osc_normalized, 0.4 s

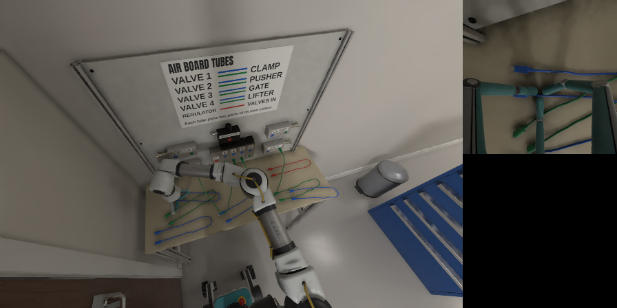R 620 152 -19, 14 0 -99, -70 -71 -10, 10, tips 0 -12 168, 10 6 168, -10 6 167. Base. Head -16 53. Camera 217 -24 867, 57 -17 -80, -28 -96 0

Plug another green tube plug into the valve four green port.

[-0.020, 0.280, 0.001, 0.000, 0.000, 0.000, 0.88, 0.000, 0.000, 0.000, 0.000, 0.000, 0.000, -0.004, 0.001, 0.006, 0.000, 0.000, 0.000, 0.000, 0.000]
